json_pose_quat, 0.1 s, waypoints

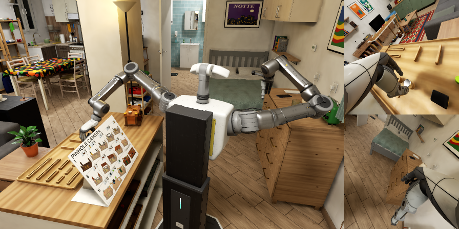R 547 -238 327, 0 0 -100, 100 0 0, 104, tips 9 -10 133, 25 112 135, 7 113 135, -11 113 131. L -173 664 80, 0 0 -100, 93 -37 0, 21, tips 14 -25 134, 17 -77 135, 7 -47 80, -11 -44 71. Base. Camera -930 -368 808, 79 44 -42, 49 -87 0
{"right": {"position": [0.547, -0.238, 0.327], "rotation": [0.001, -0.707, -0.707, 0.001], "gripper": 0.104, "thumb": [0.009, -0.010, 0.133], "index": [0.025, 0.112, 0.135], "middle": [0.007, 0.113, 0.135], "ring": [-0.011, 0.113, 0.131]}, "left": {"position": [-0.173, 0.664, 0.080], "rotation": [0.001, -0.828, -0.561, -0.001], "gripper": 0.021, "thumb": [0.014, -0.025, 0.134], "index": [0.017, -0.077, 0.135], "middle": [0.007, -0.047, 0.080], "ring": [-0.011, -0.044, 0.071]}, "base": [0.000, 0.000, 0.000]}

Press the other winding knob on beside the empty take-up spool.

{"right": {"position": [0.546, -0.237, 0.326], "rotation": [0.000, -0.707, -0.707, 0.000]}, "left": {"position": [-0.173, 0.664, 0.060], "rotation": [0.001, -0.827, -0.562, -0.002], "gripper": 0.022, "thumb": [0.014, -0.024, 0.134], "index": [0.017, -0.078, 0.135]}}
